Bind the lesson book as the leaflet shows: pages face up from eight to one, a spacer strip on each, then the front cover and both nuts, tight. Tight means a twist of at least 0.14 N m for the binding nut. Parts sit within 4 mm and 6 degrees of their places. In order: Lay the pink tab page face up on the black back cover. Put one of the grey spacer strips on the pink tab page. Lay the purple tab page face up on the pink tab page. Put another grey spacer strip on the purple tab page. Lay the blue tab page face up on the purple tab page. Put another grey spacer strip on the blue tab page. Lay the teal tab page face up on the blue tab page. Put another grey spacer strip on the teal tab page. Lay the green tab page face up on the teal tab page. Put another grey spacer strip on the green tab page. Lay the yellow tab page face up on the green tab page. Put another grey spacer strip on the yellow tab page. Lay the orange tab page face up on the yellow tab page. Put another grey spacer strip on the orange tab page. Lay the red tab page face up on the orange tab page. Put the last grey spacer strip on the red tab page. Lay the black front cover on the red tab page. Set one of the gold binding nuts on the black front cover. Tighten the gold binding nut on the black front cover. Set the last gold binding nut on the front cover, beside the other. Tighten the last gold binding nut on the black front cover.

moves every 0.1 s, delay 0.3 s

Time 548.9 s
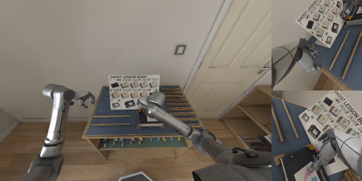C542 R514644358506600505440500580073t509490633i517612634m507547580r489543571e593631293 L416629354501600501450501413033t515474634i526425635m507425636r489457571e403631267 E488541

R500499499500493500500
R501499499500481499500
R501499499500472499500
R501499499499469499500
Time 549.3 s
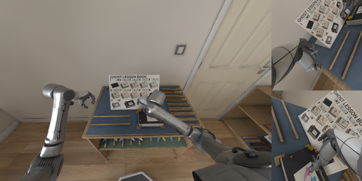C542 R514644358506600505440500580073t509490633i517612634m507547580r489543571e593631294 L416629354501600501450501413033t515474634i526425635m507425636r489457571e403631267 E488541

R501499499499468500500
R501499499499469500500
R500498499499469500500
R500498499499469500500
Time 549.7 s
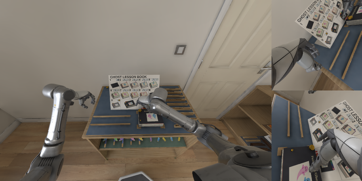C542 R514644358506600507417501556073t509490633i517612634m507547580r489543571e600624298 L416629354501600501450501413033t515474634i526425635m507425636r489457571e403631267 E488541

R500499499498469499500
R500499500498469499500
R500498500499468499500
R500499499499468499500
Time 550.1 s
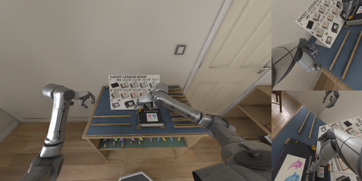C542 R514644358504600508401503515073t509490633i517612634m507547580r489543571e606614306 L416629354501600501450501413033t515474635i526425635m507425636r489457571e403631266 E488541

R500499499499468499500
R500499499499468499500
R500499499498467499500
R500499499498467499500
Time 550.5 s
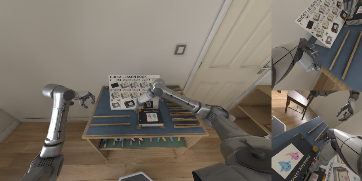C542 R514644358503600509403505477073t509490633i517612634m507547580r489543571e605605314 L416629354501600501450501413033t515474634i526425635m507425636r489457571e403631266 E488541

R500498500499467499500
R499498499499467498500
R499498499499471498500
R500499499499483499500
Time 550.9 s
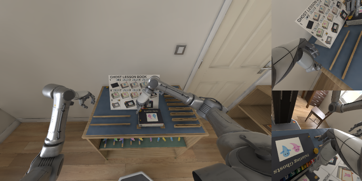C542 R513644359500600508427505432073t509490633i517612634m507547580r489543571e598599322 L416629354500600501450501413033t515474634i526425635m507425636r489457571e403631266 E488541

R501500499500494499500
R500499499
R496499499
R493499499
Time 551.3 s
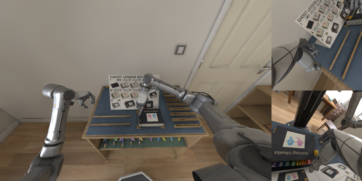C542 R513643359498600506457505410073t509490633i517612634m507547580r489543571e591596328 L416629354501600501450501413033t515474634i526425635m507425636r489457571e403631266 E488541

R493499499
R496499499
hold
hold
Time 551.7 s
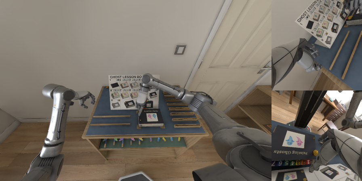C542 R512644359499600506458505409073t509490633i517612634m507547580r489543571e589596329 L416629354501600501450501413033t515474634i526425635m507425636r489457571e403631266 E488541

hold
R500501499
R499503500
R498504499
R498504499
